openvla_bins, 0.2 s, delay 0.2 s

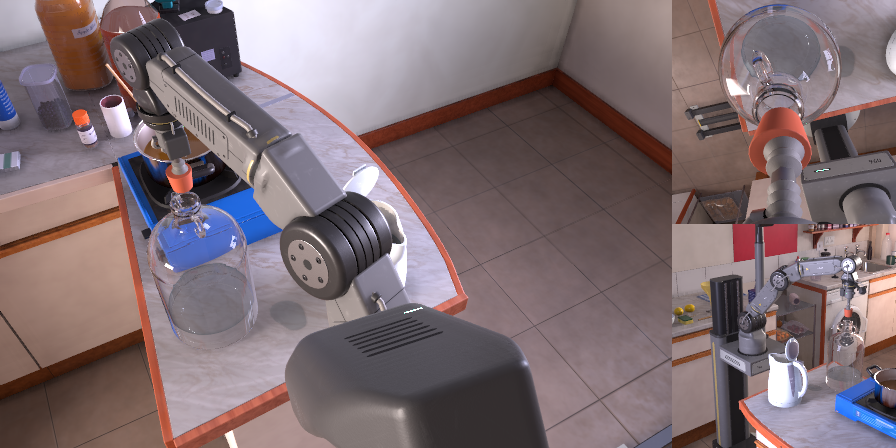R -237 -83 920, 1 68 74, 89 -34 31, 0. Base. Camera 996, -1 -68 -74

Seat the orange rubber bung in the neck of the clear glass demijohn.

128 132 129 128 128 128 0 128 128 128
